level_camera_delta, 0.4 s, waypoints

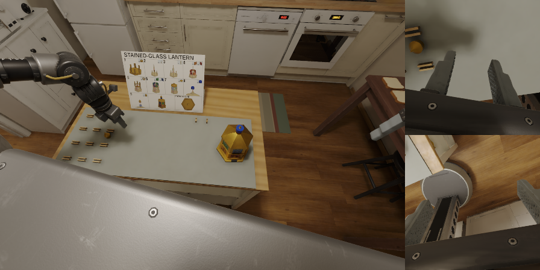R 455 319 177, 0 100 0, 97 0 -26, 110. L -370 600 420, 3 100 5, 88 -1 -47, 44. Base. Head 15 59. Camera 753, 0 86 51, 100 0 0

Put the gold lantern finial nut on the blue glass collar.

R500501500 L376577514493468503499 B500500500 E499500
